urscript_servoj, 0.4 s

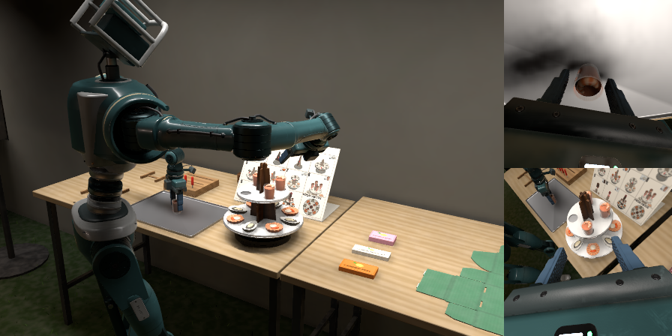R joints 95 55 -99 81 -38 67 104, 521 -200 1110, 0 76 -65, 100 0 0, 75. L joints 45 71 -92 113 55 -57 58, 291 333 787, -1 0 -100, 9 -100 -1, 60. Torso joints 480. Base. Camera -198 -1380 1543, 41 85 -32, 90 -44 0
servoj([1.6564, 0.9606, -1.7330, 1.4218, -0.6686, 1.1725, 1.8152]) # right
rq_move(81) # right
servoj([0.7801, 1.2462, -1.6028, 1.9718, 0.9623, -0.9949, 1.0119]) # left
rq_move(116) # left
set_torso([0.480])
set_base([0.000, 0.000, 0.0000])

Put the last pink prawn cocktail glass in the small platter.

rq_move(130) # left
set_base([0.000, 0.000, -0.0006])
